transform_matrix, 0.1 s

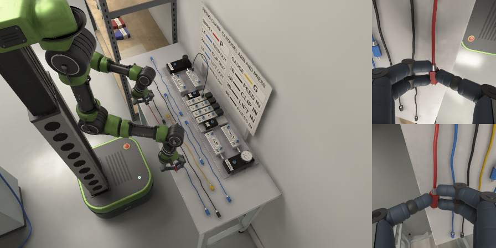R 311 -420 837, 20 -19 -96, 98 -4 21, 5, tips 0 -10 128, 12 12 131, -12 11 131. L 326 24 837, 21 18 -96, -98 -1 -21, 4, tips 0 10 127, 12 -11 131, -12 -11 131. Base. Camera 108 -947 2105, 24 49 -84, 90 -43 0
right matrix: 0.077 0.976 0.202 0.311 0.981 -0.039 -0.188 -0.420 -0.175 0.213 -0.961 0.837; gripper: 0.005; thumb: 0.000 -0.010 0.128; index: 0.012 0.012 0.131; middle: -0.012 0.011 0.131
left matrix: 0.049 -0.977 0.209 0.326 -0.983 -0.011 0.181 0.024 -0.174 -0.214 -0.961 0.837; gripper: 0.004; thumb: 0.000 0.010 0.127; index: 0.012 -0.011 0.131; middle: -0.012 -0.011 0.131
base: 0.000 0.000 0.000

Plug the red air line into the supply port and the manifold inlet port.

right matrix: 0.081 0.971 0.225 0.314 0.985 -0.044 -0.166 -0.417 -0.151 0.235 -0.960 0.843; gripper: 0.000; thumb: 0.000 0.001 0.121; index: 0.012 0.002 0.125; middle: -0.012 0.002 0.125
left matrix: 0.055 -0.974 0.220 0.328 -0.985 -0.017 0.171 0.025 -0.163 -0.226 -0.960 0.843; gripper: 0.000; thumb: 0.000 0.000 0.122; index: 0.012 -0.001 0.125; middle: -0.012 -0.001 0.125
